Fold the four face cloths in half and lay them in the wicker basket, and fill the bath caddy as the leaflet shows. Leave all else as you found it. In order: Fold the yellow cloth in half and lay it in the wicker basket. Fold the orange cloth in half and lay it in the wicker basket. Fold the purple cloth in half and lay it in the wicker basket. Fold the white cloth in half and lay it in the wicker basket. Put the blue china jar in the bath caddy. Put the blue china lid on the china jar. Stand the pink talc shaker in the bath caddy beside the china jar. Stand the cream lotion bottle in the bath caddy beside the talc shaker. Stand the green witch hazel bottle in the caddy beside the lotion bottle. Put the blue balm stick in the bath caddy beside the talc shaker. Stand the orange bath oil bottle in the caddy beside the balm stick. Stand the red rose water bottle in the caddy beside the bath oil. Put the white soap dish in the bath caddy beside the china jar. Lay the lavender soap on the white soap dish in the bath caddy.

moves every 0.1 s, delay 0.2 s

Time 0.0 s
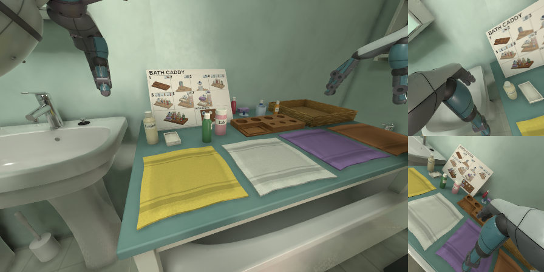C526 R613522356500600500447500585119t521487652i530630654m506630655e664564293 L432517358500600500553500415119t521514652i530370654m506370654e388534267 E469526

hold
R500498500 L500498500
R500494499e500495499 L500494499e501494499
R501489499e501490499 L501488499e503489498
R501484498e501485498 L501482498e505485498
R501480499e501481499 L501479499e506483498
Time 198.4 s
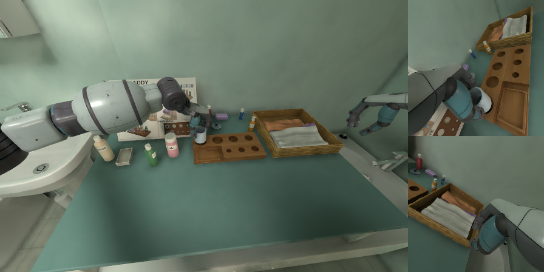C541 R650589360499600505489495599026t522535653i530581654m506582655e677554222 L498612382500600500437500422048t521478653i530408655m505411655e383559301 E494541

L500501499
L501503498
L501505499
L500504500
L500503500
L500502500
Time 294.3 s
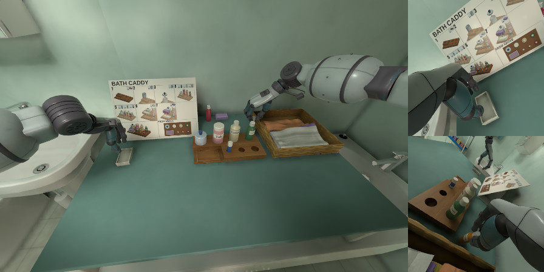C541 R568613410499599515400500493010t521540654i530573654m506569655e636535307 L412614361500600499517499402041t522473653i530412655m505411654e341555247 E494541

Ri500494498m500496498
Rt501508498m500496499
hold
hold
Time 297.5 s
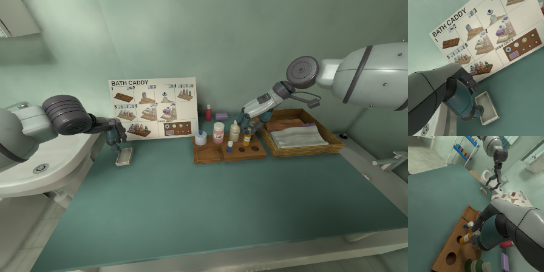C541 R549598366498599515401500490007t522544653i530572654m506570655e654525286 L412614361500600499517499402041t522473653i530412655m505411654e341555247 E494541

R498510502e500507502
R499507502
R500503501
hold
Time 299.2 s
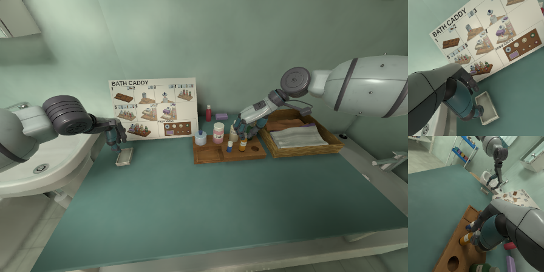C541 R547605366495599512401497490007t522544653i530572654m506570655e653529288 L412614361500600499517499402041t522473653i530412655m505411654e341555247 E494541

R501503500
R501504500
R500503500
R499503500
R500503500
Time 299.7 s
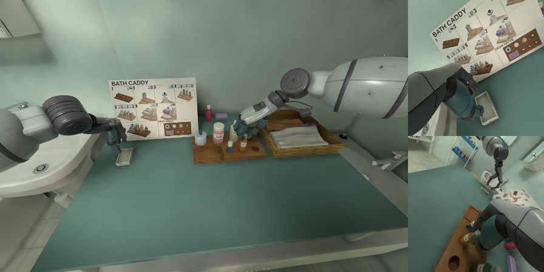C541 R547606366495599512401497490007t522544653i530572654m506570655e653529288 L412614361500600499517499402041t522473653i530412655m505411654e341555247 E494541

R500504500t500512497i500491497
R501504500
R501504500
R500503500
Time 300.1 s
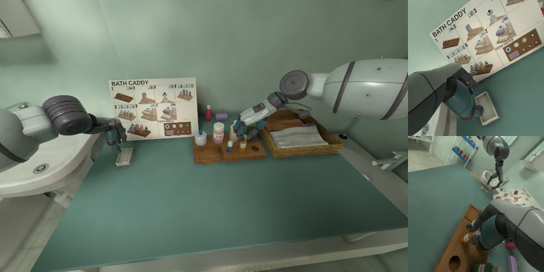C541 R547607366495599512401497490007t521544653i530572654m506570655e652530289 L412614361500600499517499402041t522473653i530412655m505411654e341555247 E494541

R500503500
R500503500
R500503500
R500502500
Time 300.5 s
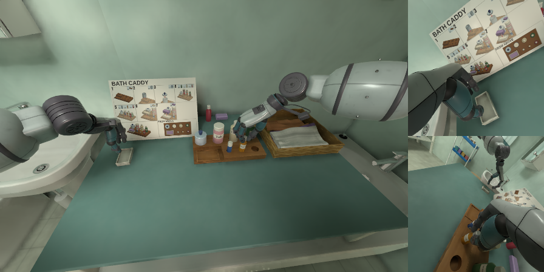C541 R547609366495599512401497490007t521543653i530571654m506570655e652530289 L412614361500600499517499402041t522473653i530412655m505411654e341555247 E494541

R500502500
R500502500
R500502500
R500502501
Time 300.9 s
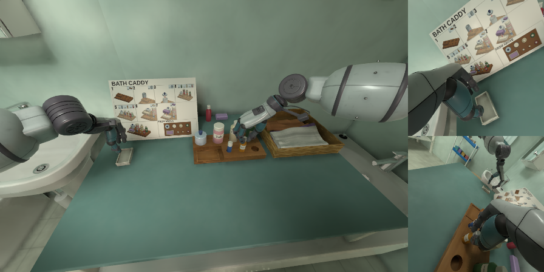C541 R547610366495599512401497490007t521543653i530571654m506570655e652531289 L412614361500600499517499402041t522473653i530412655m505411654e341555247 E494541

R500503501
hold
Rt502512496i499492497
hold
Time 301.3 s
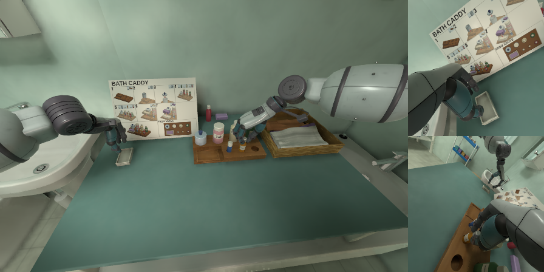C541 R547611366495599512401496490007t521544653i530571654m506570655e652531289 L412614361500600499517499402041t522473653i530412655m505411654e341555247 E494541

hold
R500499500t501506499i500496499m500497499
Rt499500500i501500500m500501500
Ri500501500
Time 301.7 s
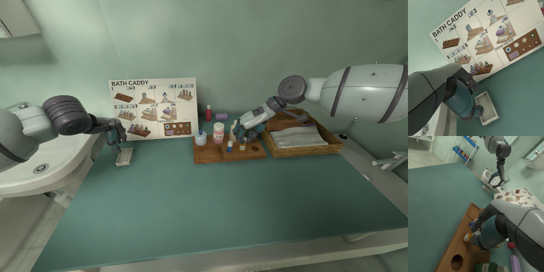C541 R547611366495599512401497490007t521543653i530571654m506570654e652531289 L412614361500600499517499402041t522473653i530412655m505411654e341555247 E494541

Rt500499500m500501500
Ri500501500m500501500
R500499500t500499500i500501500m500501500
R500494500t500495500i500505500m500506500
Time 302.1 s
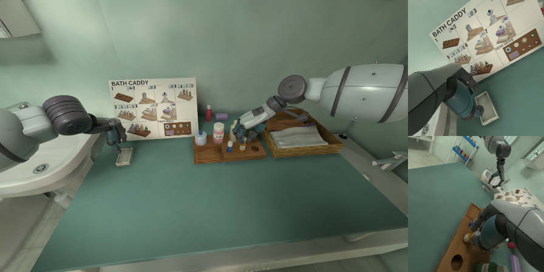C541 R547611366495599512401497490010t521542654i530573654m505572655e652531289 L412614361500600499517499402041t522473653i530412655m505411654e341555247 E494541

R501489500t500492499i499510500m500511499
R500491500t500490499i499512500m500512499
Rm500508500
Ri500503500
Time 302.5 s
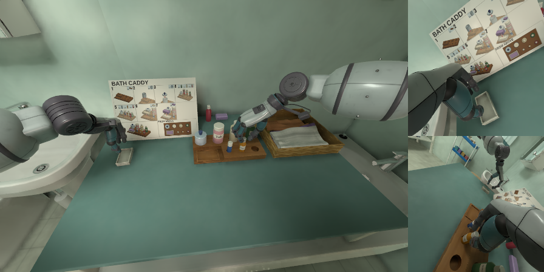C541 R547608366495599512401497490019t521538654i530577654m505577655e652530289 L412614361500600499517499401041t522473653i530412655m505411654e341555247 E494541

hold
hold
hold
R500496499t501497501i500503500m500503500
R500492499
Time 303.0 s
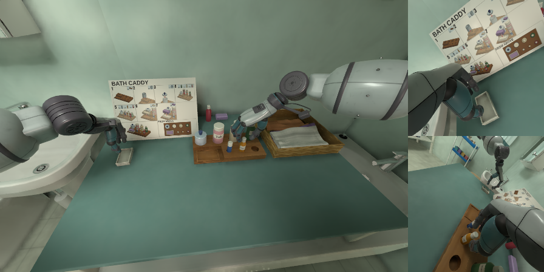C541 R547608366495599512401497490034t521531653i530585654m505585655e652530289 L412614361500600499517499402041t522473653i530412655m505411654e341555247 E494541

R500486499i500503500
R500482499
R501479499501502499500
R503478500501505499500
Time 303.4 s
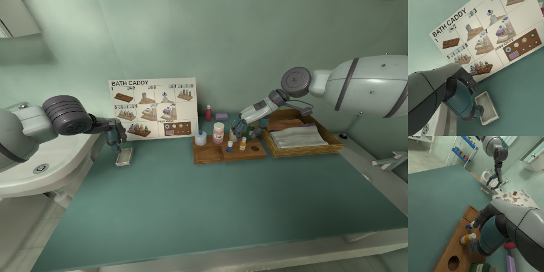C541 R547603366495599512401497490040t521528654i530588654m505588655e653529288 L412614361500600499517499401041t522473653i530412655m505411654e341555247 E494541

R507476503501508499500
R510474507502510498500
R510477509502509498500
R508482509501506499500
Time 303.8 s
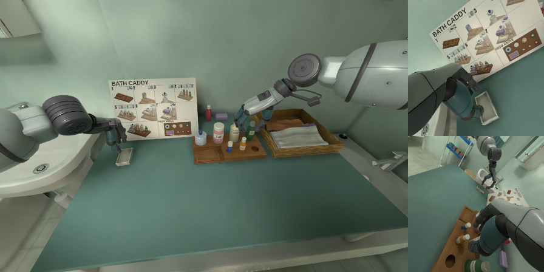C541 R549595366497599514400498496040t521528654i530588654m505588655e654525285 L412614361500600499517499401041t522473653i530412655m505411654e341555247 E494541

R505491506500503499500
hold
hold
hold
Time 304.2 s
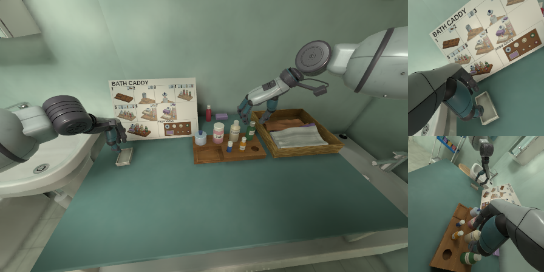C541 R552587370501599515400500506040t521528654i530588654m505588655e655521283 L412614361500600499517499402041t522473653i530412655m505411654e341555247 E494541

hold
L503500501 B500500502
L507500504500501500500 B500500505
L510500506500502500500 B500500508
L514500508500503500500 B500500512
L518500509500503500500 B500500515
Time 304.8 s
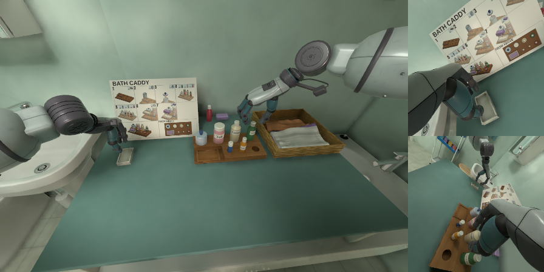C541 R552587370501599515400500506040t521528654i530588654m505588655e655521283 L412614361500600499517499401041t522473653i530412655m505411654e341555248 E494541

L521500510500503500500 B500500517
L523500512500504500500e509501520 B500500519
L525500513501504500500e511500522 B500500521
L527500512501504500500 B500500522
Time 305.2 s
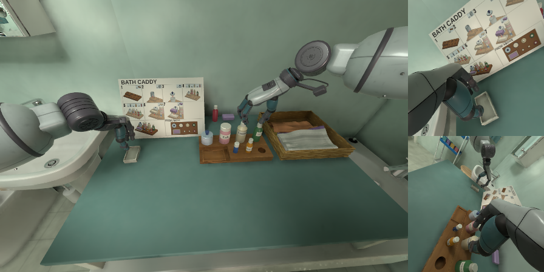C541 R552587370501599515400500506040t521528654i530588654m505588655e655521283 L420614365500600499513499401041t522473653i530412655m505411654e344557254 E494541

L529500511500505500500 B500500523
L528500511500505500500 B500500523
L527500511500504500500 B500500522
L526500510500504499500 B500500521
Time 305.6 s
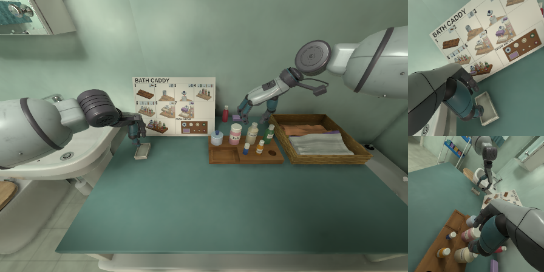C541 R552587370501599515400500506040t521528654i530588654m505588655e654521284 L430614370500600500507500400041t522473653i530412655m505411654e348557263 E494541

L525500509500504499500e512500518 B500500519
L521500507500503500500 B500500517
L518500505501503500500 B500500514
L514500504 B500500511
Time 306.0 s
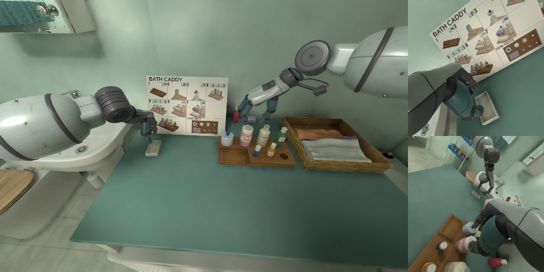C541 R552587370501599515400500506040t521528654i530588654m505588655e655521283 L443614375500600499500499400041t522473653i530412655m505411654e355559272 E494541

L510500503500501500500 B500500508
L506500502
B500500502
hold
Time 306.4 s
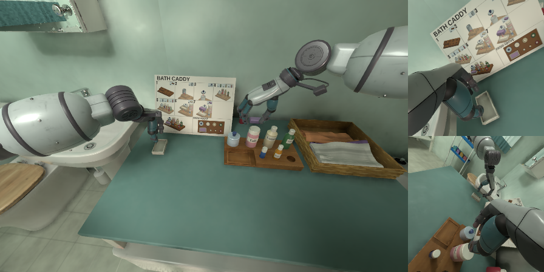C541 R552587370501599515400500506040t521528654i530588654m505588655e655521283 L449614377500600500497500400041t522473653i530412655m505411654e358559277 E494541

hold
hold
R506500508500501500500
R512500516500502500500
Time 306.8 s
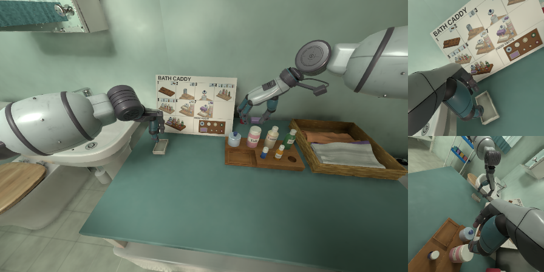C541 R552587370501599515400500506040t521528654i530588654m505588655e655521283 L449614377500600499497499400041t522473653i530412655m505411654e358559277 E494541

R518500525500504500500
R520501532500505500500
R520500536500506500500
R518499538501506500500
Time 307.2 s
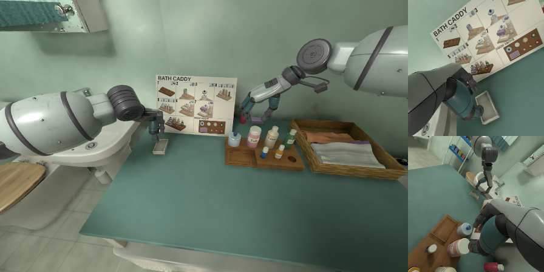C541 R557587376502599515400500509040t522528654i530588654m505588655e654521284 L449614377500600499497499400041t522473653i530412655m505411654e358559277 E494541

R513500540501505500500
R509502541501504500500
R504505542501503499500
R501506543
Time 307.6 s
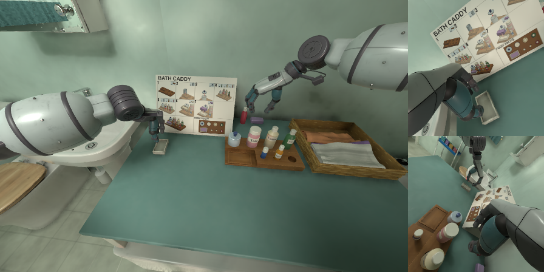C541 R564587389502599515401500516040t522528654i530588654m505588655e650521290 L449614377500600499497499400041t522473653i530412655m505411654e358559277 E494541

R499509544
R498510543
R498512539
R497514533
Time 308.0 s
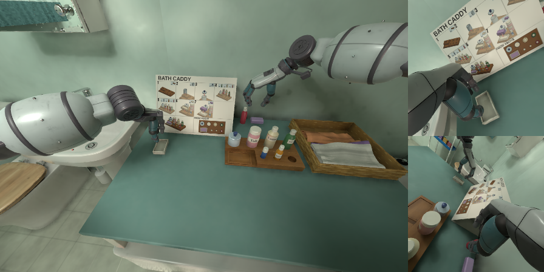C541 R565590410503599515402500519040t522528654i530588654m505588655e640522301 L449614377500600499497499400041t522473653i530412655m505411654e358559277 E494541

R494516528
R491519523
R491520516
R493519508
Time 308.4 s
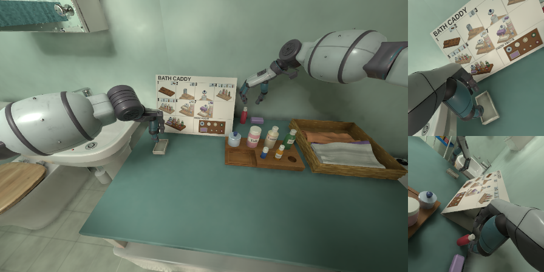C541 R564595424503599515402500519040t522528654i530588654m505588655e628527312 L449614377500600499497499400041t522473653i530412655m505411654e358559277 E494541

R496516503
R500516501
R501515500500500500500
R500514500
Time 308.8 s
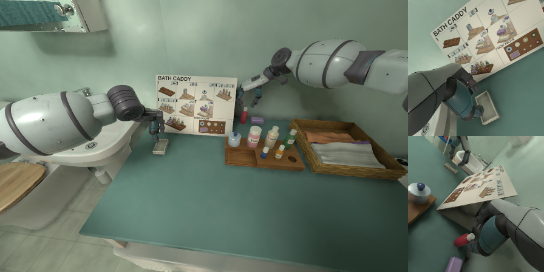C541 R561603429503599515402500519040t522528654i530588654m505588655e623531316 L449614377500600499497499400041t522473653i530412655m505411654e358559277 E494541

R499511500
R500507499
hold
R501501499
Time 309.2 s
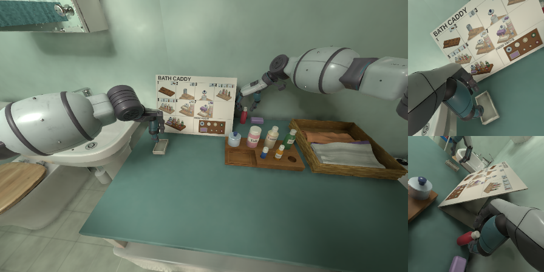C541 R561609429503599515402500520040t522528654i530588654m505588655e623534317 L449614377500600499497499400041t522473653i530412655m505411654e358559277 E494541

hold
hold
Rt500504500i500499500m500498500
Rt500507500i500496500m500495500
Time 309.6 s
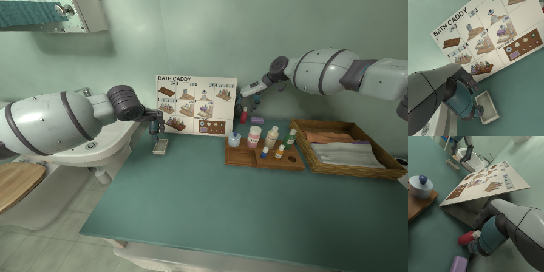C541 R561610429503599515402500519040t522528654i530588654m505588655e623534316 L449614377500600499497499400041t522473653i530412655m505411654e358559277 E494541

R501499500m500495500
Rt500506500i500496500m500495500
Rt500505500i500496500m500495500
Rt500505500i500496500m500495500
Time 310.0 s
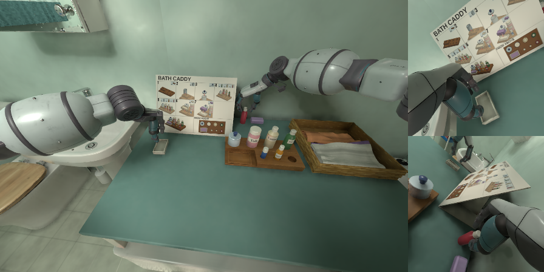C541 R561610429503599515402500519031t522533654i530585654m505584655e623534316 L449614377500600499497499400041t522473653i530412655m505411654e358559277 E494541

Rt500505500i500496500m500495500
Rt500505500i500496500m500494500
Rt500505500i500496500m500495500
Rt499505500i500496500m500494500
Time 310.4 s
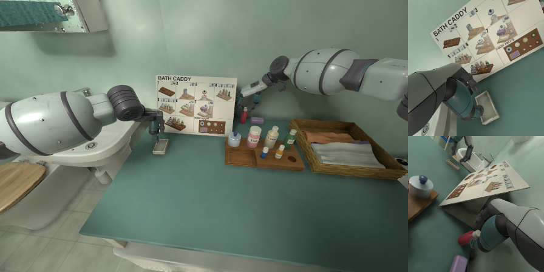C541 R561610429503599515402500519020t522539654i530580654m505578655e623534316 L449614377500600499497499400041t522473653i530412655m505411654e358559277 E494541

Ri500495500m500499499
Rt499500499i500495500
Rt500504499i500499500m501497499
Rt501510497i500497499m501495499
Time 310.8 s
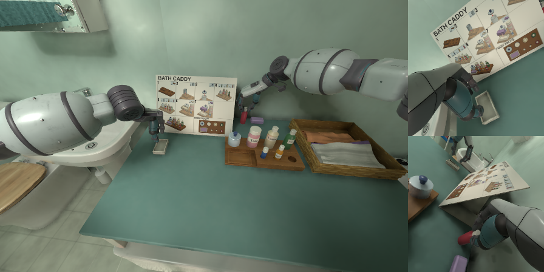C541 R561610429503599515402500519012t522542654i530577655m505574655e623534316 L449614377500600499497499400041t522473653i530412655m505411654e358559277 E494541

Rt501514496i500496498m501494499
hold
Ri500495498m500495498
Rt501511497i499494498
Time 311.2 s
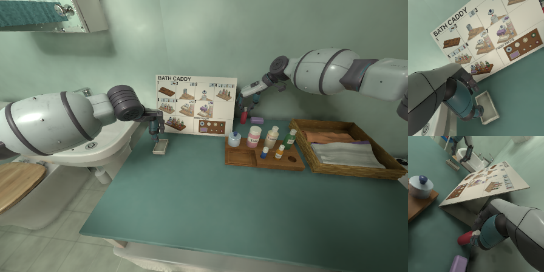C541 R561610429503599515402500519011t522543654i530575655m506574655e623534316 L449614377500600499497499400041t522473653i530412655m505411654e358559277 E494541

hold
hold
hold
hold
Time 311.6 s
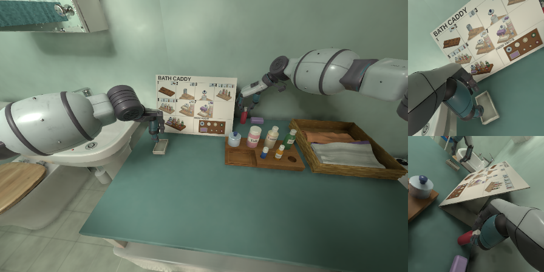C541 R561610429503599515402500519010t522544653i530576654m506573655e623534316 L449614377500600499497499400041t522473653i530412655m505411654e358559277 E494541

hold
R500498500
R500494501
R500490501
R501487500
R501486499
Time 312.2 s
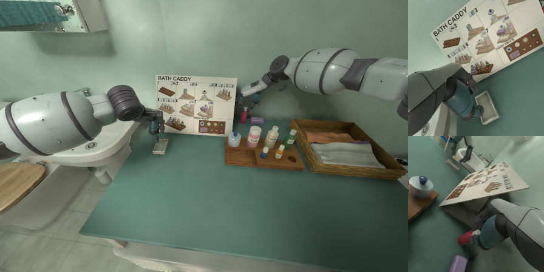C541 R561609429503599515402500519010t522544653i530576654m506573655e623534316 L449614377500600499497499400041t522473653i530412655m505411654e358559277 E494541

R501485499
R505484496
R512483493500499500500
R523482488
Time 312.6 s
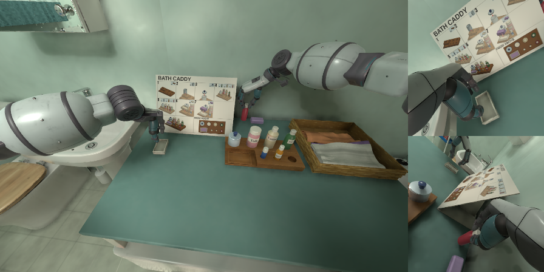C541 R562603429503599515402500519010t522544653i530576654m506573655e624531316 L449614377500600499497499400041t522473653i530412655m505411654e358559277 E494541

R531482484
R536485481500499501500i500493498
R536490479i500494498
R536494479499499500500t501512497i500493498m500495498
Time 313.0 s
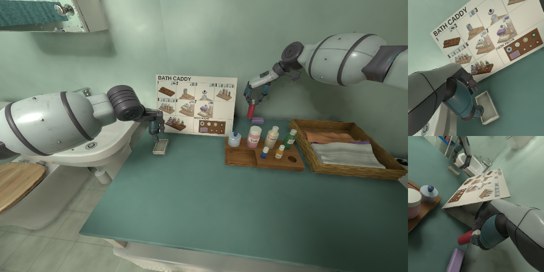C541 R570596424503599516402500519010t522544653i530576654m506573655e631528310 L449614377500600499497499400041t522473653i530412655m505411654e358559277 E494541

R536496478t501513496i500492498m500494498
R536497477t501515495i500491497
R537496476
R536496475499499500500
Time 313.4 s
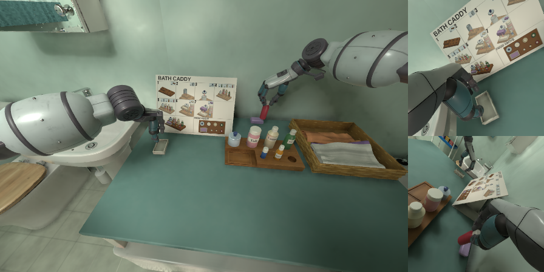C541 R584593416503599516402500517009t522544653i530576654m505573655e642527300 L449614377500600499497499400041t522473653i530412655m505411654e358559277 E494541

R535496475t501513496m501494497
R531497474t500512496
R525497473t501513496
R520497471500499500500t500511497i499492498m501495498
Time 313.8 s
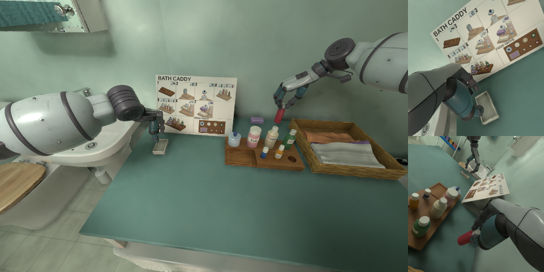C541 R599591406502599516401500517008t522545653i531576654m505573655e652528289 L449614377500600499497499400041t522473653i530412655m505411654e358559277 E494541

R517495469t500510497i499493498m501496498
R515496464i499494498
R513497460499499500500t500512496i499493497e520511464
R510497458t501513496i499492497m500495498
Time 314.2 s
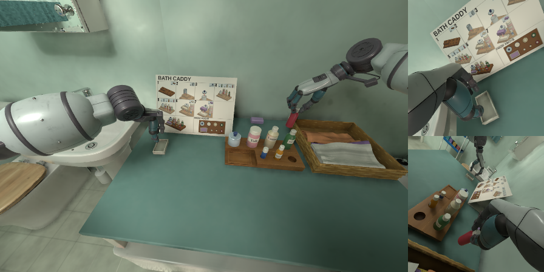C541 R610590392502599516401500516009t522544653i530575654m506572655e661529276 L449614377500600499497499400041t522473653i530412655m505411654e358559277 E494541

R507499457t501514496i499491497m500494498
R501500459
R496501460499499501500
R491502459499498501500
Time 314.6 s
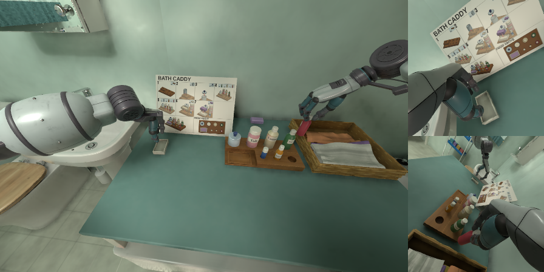C541 R615589375503599516401500515009t522545653i530576654m505573655e669534259 L449614377500600499497499400041t522473653i530412655m505411654e358559277 E494541

R487503459499498500500
R481506467
R476511478499498500500
R474517489499498501500
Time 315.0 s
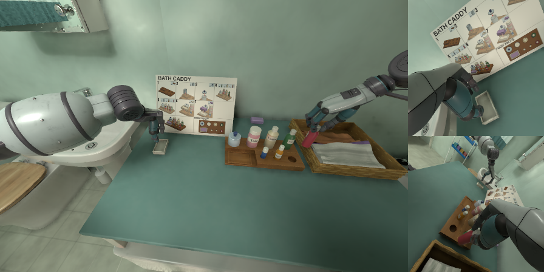C541 R612590358502599516401500513009t522545653i530576654m505572655e674539245 L449614377500600499497499400041t522473653i530412655m505411654e358559277 E494541

R476520497t500511497i500492498m501495498
R484518501t500513496i500491498
R492514501i500490497
R498509500t501514495
